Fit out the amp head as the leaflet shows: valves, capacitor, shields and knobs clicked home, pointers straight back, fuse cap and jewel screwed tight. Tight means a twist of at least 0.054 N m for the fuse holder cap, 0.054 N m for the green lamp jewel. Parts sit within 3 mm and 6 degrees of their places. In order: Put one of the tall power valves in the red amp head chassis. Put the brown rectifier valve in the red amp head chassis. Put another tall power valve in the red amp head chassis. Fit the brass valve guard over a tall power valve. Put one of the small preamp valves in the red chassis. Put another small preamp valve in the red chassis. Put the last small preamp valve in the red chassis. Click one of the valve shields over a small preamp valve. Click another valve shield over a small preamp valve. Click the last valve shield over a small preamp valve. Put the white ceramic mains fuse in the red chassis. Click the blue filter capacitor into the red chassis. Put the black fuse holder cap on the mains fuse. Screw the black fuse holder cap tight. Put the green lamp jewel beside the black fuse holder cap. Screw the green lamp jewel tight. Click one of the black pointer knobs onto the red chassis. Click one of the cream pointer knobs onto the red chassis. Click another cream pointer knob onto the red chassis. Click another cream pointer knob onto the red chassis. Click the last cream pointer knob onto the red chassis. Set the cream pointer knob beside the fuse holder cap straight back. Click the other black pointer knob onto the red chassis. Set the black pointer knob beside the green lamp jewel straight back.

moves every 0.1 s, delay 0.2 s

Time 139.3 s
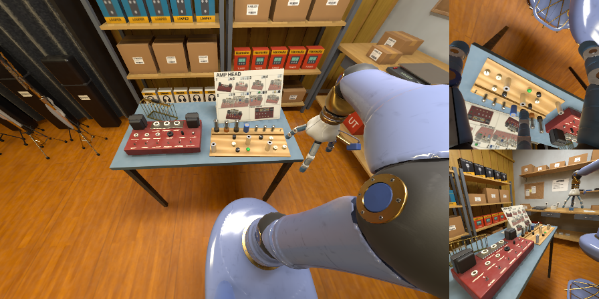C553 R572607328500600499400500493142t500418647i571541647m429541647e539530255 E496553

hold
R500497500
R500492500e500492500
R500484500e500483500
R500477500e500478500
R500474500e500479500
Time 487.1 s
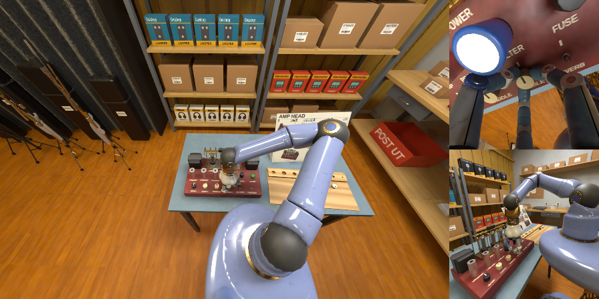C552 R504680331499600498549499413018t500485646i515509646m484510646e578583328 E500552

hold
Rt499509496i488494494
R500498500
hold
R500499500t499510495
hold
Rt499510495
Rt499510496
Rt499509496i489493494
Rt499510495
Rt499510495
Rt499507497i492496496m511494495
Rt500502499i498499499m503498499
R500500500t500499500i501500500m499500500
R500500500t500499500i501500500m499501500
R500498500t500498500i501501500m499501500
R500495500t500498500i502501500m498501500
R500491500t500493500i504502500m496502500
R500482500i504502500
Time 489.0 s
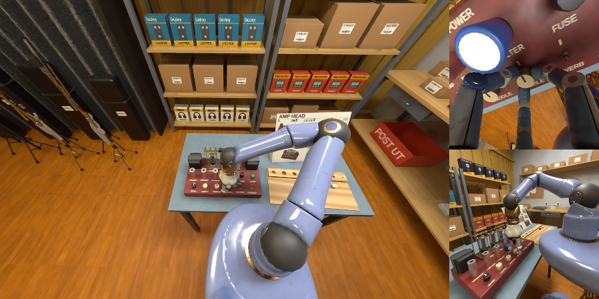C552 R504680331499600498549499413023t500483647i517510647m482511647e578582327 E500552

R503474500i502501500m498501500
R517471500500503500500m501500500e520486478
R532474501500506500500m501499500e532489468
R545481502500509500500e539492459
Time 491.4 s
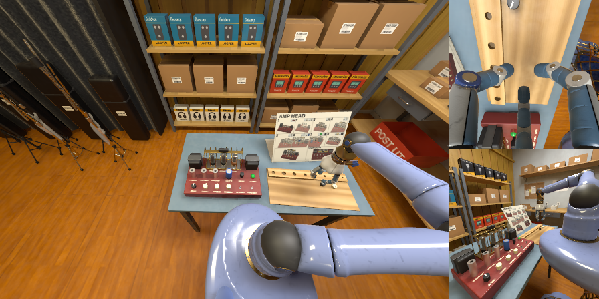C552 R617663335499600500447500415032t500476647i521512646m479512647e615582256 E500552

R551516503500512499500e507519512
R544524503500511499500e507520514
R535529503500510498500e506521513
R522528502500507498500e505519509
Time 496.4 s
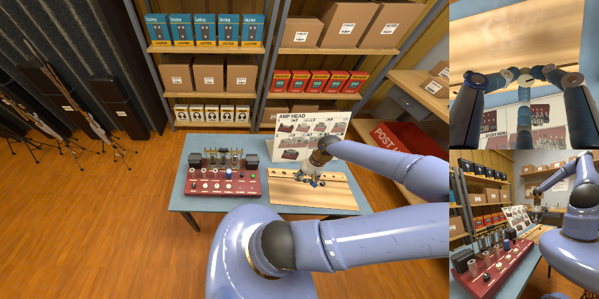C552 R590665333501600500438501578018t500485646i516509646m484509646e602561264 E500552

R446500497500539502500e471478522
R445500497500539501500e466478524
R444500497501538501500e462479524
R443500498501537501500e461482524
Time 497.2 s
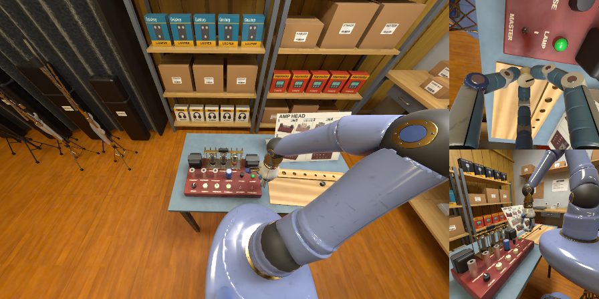C552 R543665330501600499543500590018t500485646i516509646m484509646e572541284 E500552

R453511497500522502500e475504527
R466515498500516502500t500509496i486494493e483508527
R480516499500509501500
R491511499
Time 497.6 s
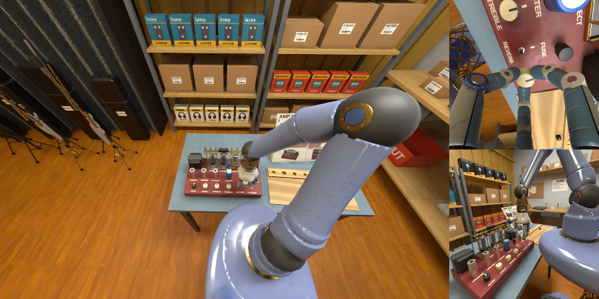C552 R523669329501600500573500568018t500485646i516509646m484509646e557540295 E500552

hold
hold
hold
hold
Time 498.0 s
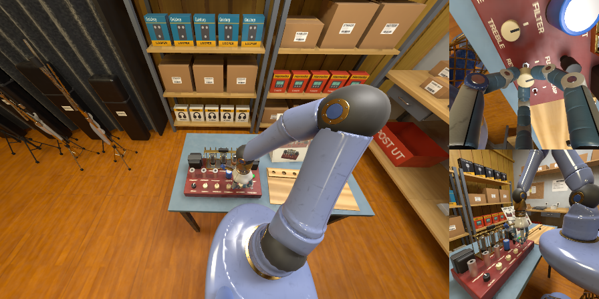C552 R519673329500600499577500564018t500485646i516510646m484509646e553542302 E500552

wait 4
R500501500500501500500
R500503500500501499500
R500505500m514493492
R500505499501500498500
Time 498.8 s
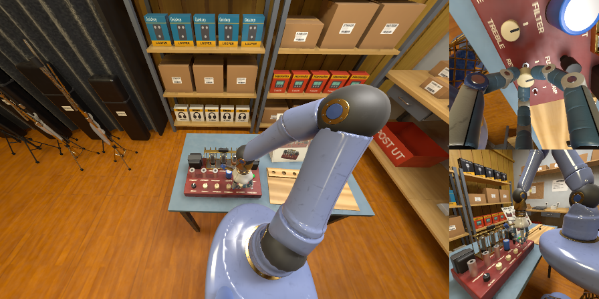C552 R519674329500600500577500563018t500485646i516510646m484509646e553542302 E500552

R499505499
R499505500500500499500
R501504502
R501504502
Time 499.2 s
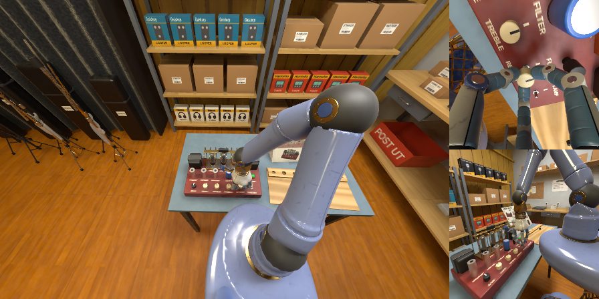C552 R519676329503600500577498563018t500485646i516510646m484509646e551543304 E500552

R500504501
R500504500
R500504500
R500504500
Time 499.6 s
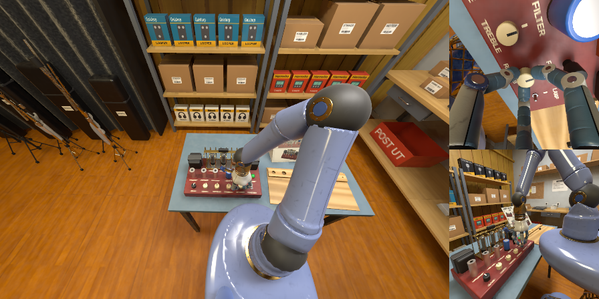C552 R519678329503600500577498563018t500485646i516510646m484509646e550544306 E500552

R500505500
R500505500i486493493m514494493
R500505500
R500506500
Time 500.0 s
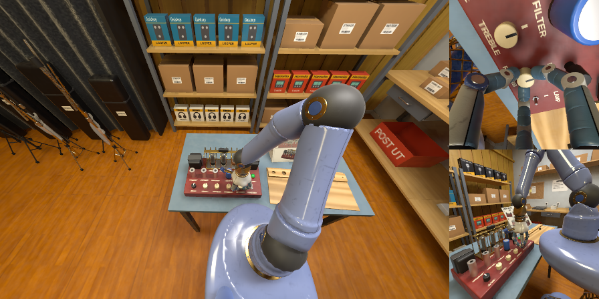C552 R519680329503600500577498563018t500485646i516510646m484509646e549545308 E500552

R500499500
R501497501
hold
R500499500
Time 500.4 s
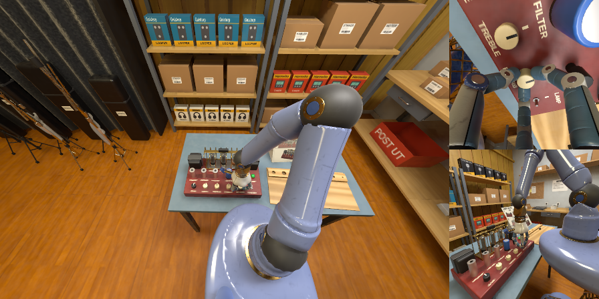C552 R519680329503600500577498563018t500485646i515510646m484509646e549545308 E500552

hold
hold
R500498500
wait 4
R500500500t500505498i493496497m508497497
Rt500501500i499500500m501500500
Rt500499500i501500500m499500500
R500498500t500498500i501501500m499501500
R500496500t500498499i502501499m499501499
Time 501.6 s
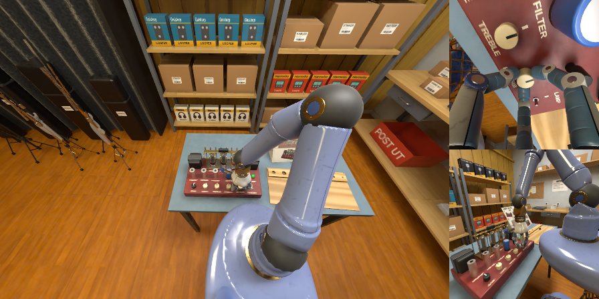C552 R519680329503600500577498563020t500484647i516510646m483510646e549545308 E500552

R500492500t500497499i502501499m498501499
R500487500t500494500i504502500m496502500
R501482500500497500500i503501501m497502501
R501479500500488501500m499501501
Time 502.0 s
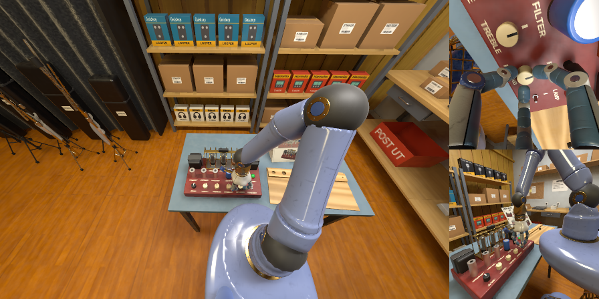C552 R519677329503600500577498563025t500481646i518511646m481511646e549544306 E500552

R502480500499480502500
R502493501499482502500t500499500
R502506501499488502500e511507509
R500509501499494501500e507507510
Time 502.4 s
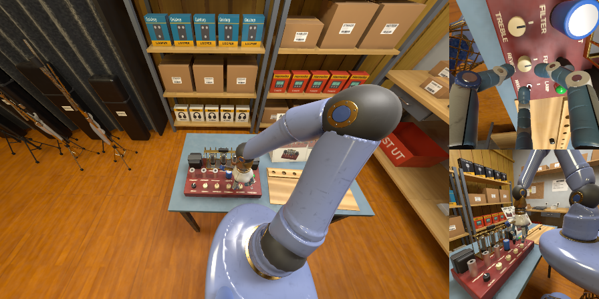C552 R520669329501600500564499577032t500477647i521512647m479512647e553540298 E500552

R500503500500498500500e503503504
Re500500501
hold
R501502500
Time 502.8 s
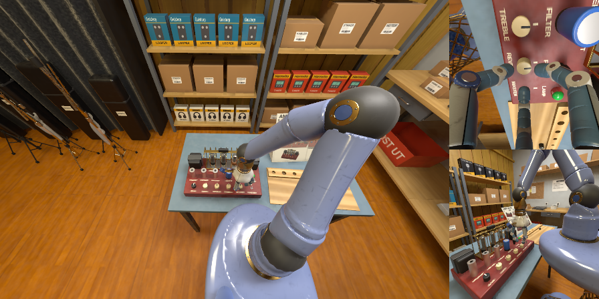C552 R520672329500600500557500582032t500476647i521512647m479512647e556542301 E500552

R501509500
R500517500
R500518501
R500514500
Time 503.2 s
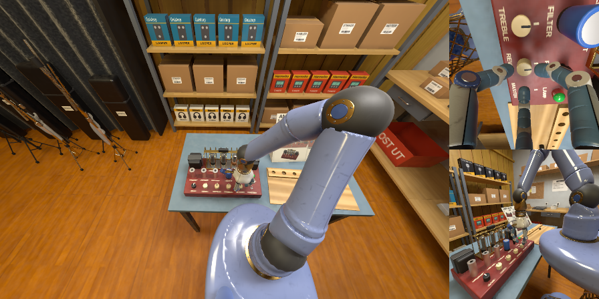C552 R520675329500600500558500582032t500476647i521512647m479512647e556543302 E500552

R500507500
R500502500
hold
hold
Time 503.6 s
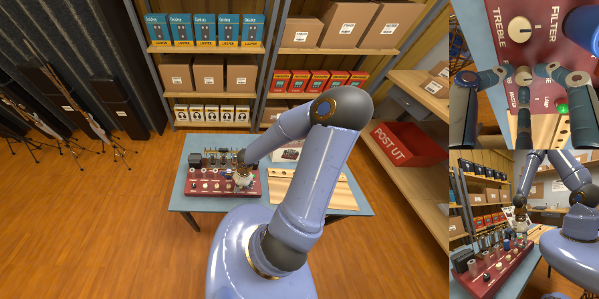C552 R520680330500600500558500582032t500476647i521512647m479512647e554546308 E500552

hold
hold
R500500499
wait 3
Rt500505500i496498500m505497500
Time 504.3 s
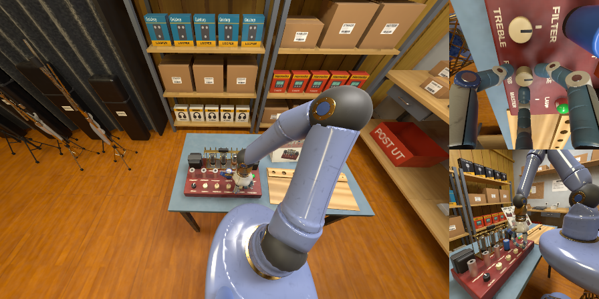C552 R520680329500600500557500582032t500476647i521512647m479512647e553546308 E500552

R500501500
Rt500505500i495497500m505497500
Rt500505500i495497500m505497500
Rt500505500i495497500m505497500
Rt500503499i496498498m504498498
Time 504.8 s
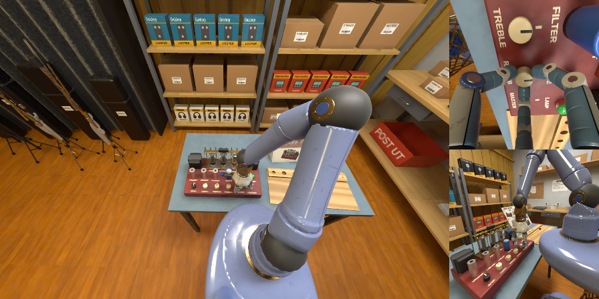C552 R520680329500600500557500582022t500481647i517510647m484509647e553546308 E500552

Rt500508496i489494494m511494494
Rt500513493i483490489m517490489
Rt500515492i481489488m519489488
hold
Rm518490489
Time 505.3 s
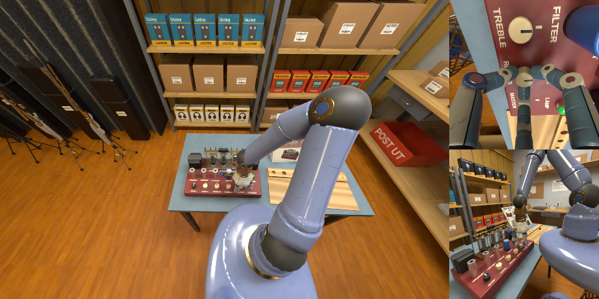C552 R520680329500600500558500582018t500483647i515509647m486508646e553546308 E500552

R500499500
hold
hold
R500500500
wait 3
R500500500500498500500
R500500501500494500500
R500501501500492500500
R501501500500491500500
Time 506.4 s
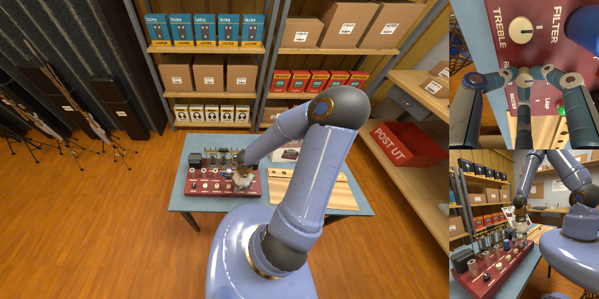C552 R520681329500600500557500582017t500484646i515509646m486508646e553547309 E500552

R501501500500491500500t500512494i485490491m517494491
R501501500500491500500t500513493i483488489m519493489
R501500500500491500500
R500500500500491500500m520494489
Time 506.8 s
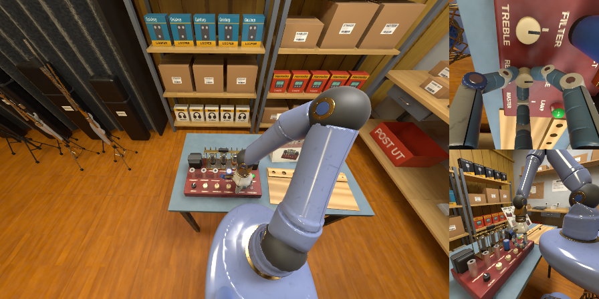C552 R520681329500600500546500589017t500484646i514510646m485506646e554547309 E500552

R500501500500491500500i484487490m520495490
R501501500500491500500
R501500500500491500500
R501501500500491500500
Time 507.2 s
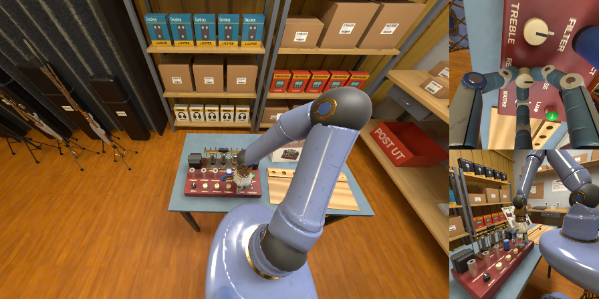C552 R520681329500600500534500594017t500484646i514510646m485506646e555547309 E500552

R501501500500491500500
R500500500500490500500i485486490m521496490
R500501500500490500500
R501501500500491500500
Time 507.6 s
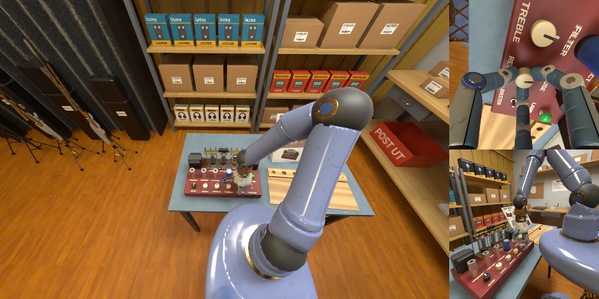C552 R520681329500600500522500598017t500484646i514510646m485506646e556548309 E500552

R501500500499491500500
R500500500499490500500i485485489m522497489
R501501500500490500500
R500501500500491500500
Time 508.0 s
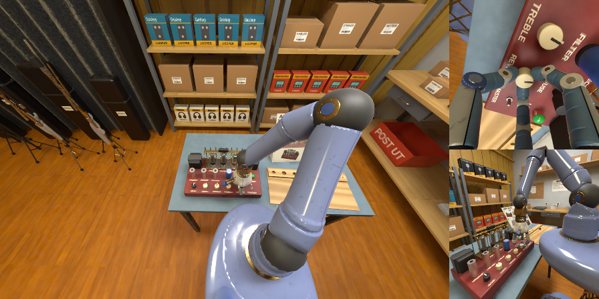C552 R520681329500600500508500600017t500484646i514510646m485506646e557548310 E500552

R500500500500491500500i486484489
R500500500500490500500
R500501500500490500500
R501501500500491500500
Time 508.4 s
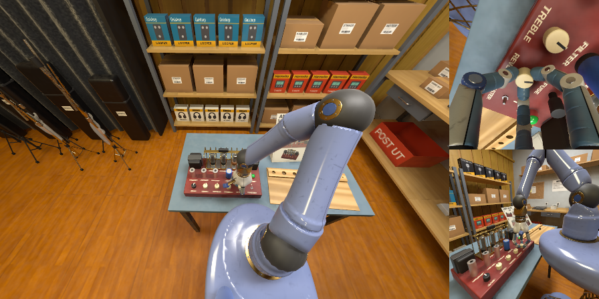C552 R520681329500600500495500600017t500484646i514510646m486507646e558549310 E500552

R501500500500491500500
R500501500500491500500
R500501500500493500500
R500500500500496500500
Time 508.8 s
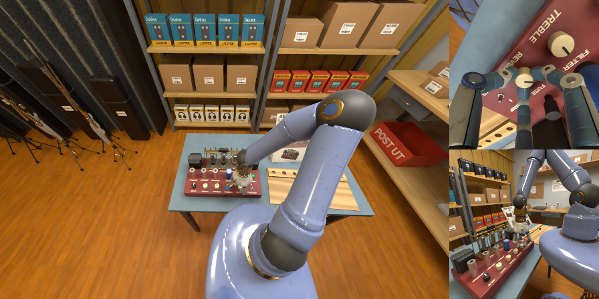C552 R520681330501600500482500598017t500484646i514509646m486508646e559549310 E500552

hold
R500501500
hold
hold
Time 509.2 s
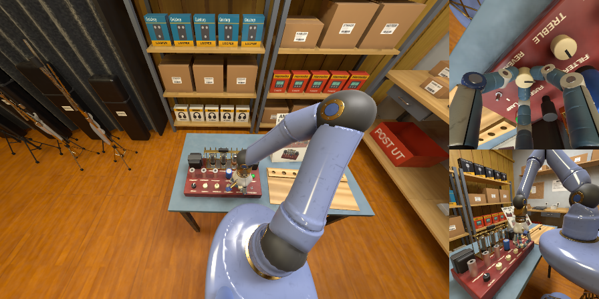C552 R520681330501600500476500597017t500484646i515508646m486508646e560550310 E500552

R500500500t500507497i492492496m510497496
Rt500499500i499500500m500499500
R500499500i500501500m499500500
Rt500499500i500501500m498501500
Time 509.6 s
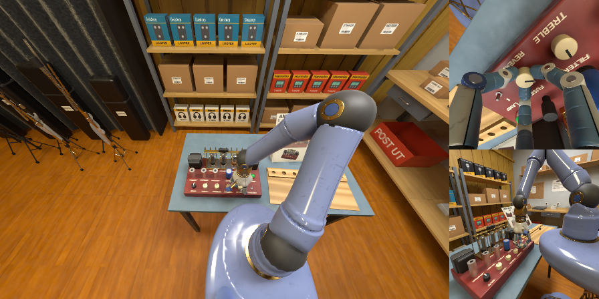C552 R520681330501600500475500597017t500483646i516508646m487509646e560550310 E500552

R500496499t500499500i501501500
R500492499t500498500i502501500m498502500
R500485500t500496500i502502499m498502500
R500478500t500498500i502501499
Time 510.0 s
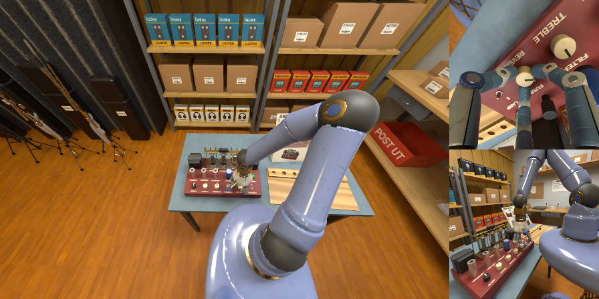C552 R520679329501600500475500597023t500481646i518510647m484510646e560549309 E500552

R500471500499500501500t500498500i501501500m497501500
R500470500m497501500e510489474
R500485500t500498500
R500502500i501501500
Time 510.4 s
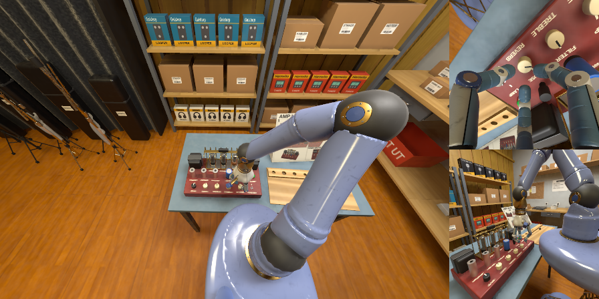C552 R520669329500600500475500597028t500478646i520511646m482512646e562544301 E500552

R500506501m499500500
hold
R500500500
hold
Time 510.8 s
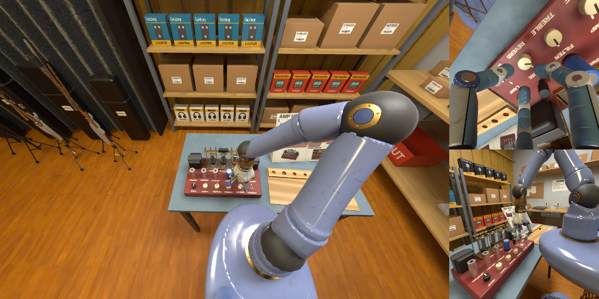C552 R520668329500600499475501597031t500476646i521512646m480512646e563544299 E500552

R500499500500501500500
R500496500500507500500
R499495500500514500500
R499506500500517500500
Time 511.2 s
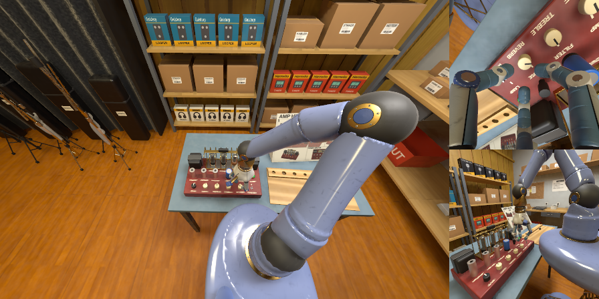C552 R520668329500600499477501597032t500476646i521512646m480512646e563544299 E500552

R500517500500515500500
R500514500500509500500
hold
hold
